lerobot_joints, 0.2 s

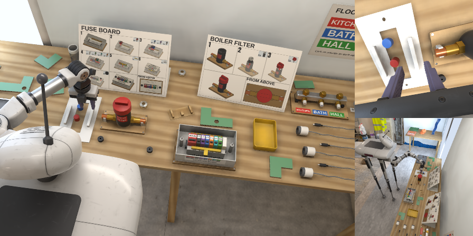R joints -68 94 92 104 86 88 143, 719 134 953, -1 0 -100, 1 -100 0, 40. Torso joints 687. Base. Camera -155 -299 2237, 56 3 -83, 12 -99 5
{"j1.pos": -67.5, "j2.pos": 94.1, "j3.pos": 91.8, "j4.pos": 104.0, "j5.pos": 86.3, "j6.pos": 87.5, "j7.pos": 143.3, "grip.pos": 36, "t1.pos": 687.4, "forward.pos": 0.0, "left.pos": 0.0, "turn_left.pos": 0.0}

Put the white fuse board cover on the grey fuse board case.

{"j1.pos": -67.4, "j2.pos": 93.0, "j3.pos": 93.3, "j4.pos": 104.2, "j5.pos": 88.0, "j6.pos": 86.1, "j7.pos": 143.0, "grip.pos": 36, "t1.pos": 687.4, "forward.pos": 0.0, "left.pos": 0.0, "turn_left.pos": 0.0}
